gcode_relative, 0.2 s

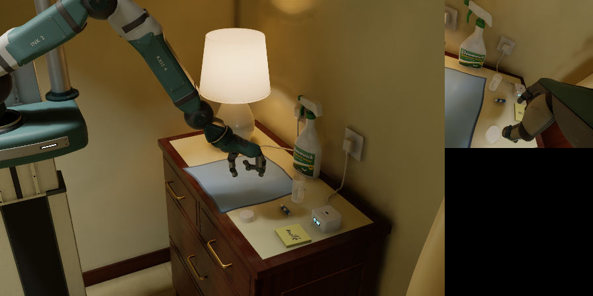R 241 599 160, -12 14 -98, 51 86 6, 37, tips 15 11 124, 15 83 125, 7 44 74. Camera 1211 74 828, -80 37 -47, 42 91 -1

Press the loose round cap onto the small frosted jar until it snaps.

G91 G1 X-0.4 Y-0.8 Z-24.5 A0.0 B0.0 C0.0 S37.3
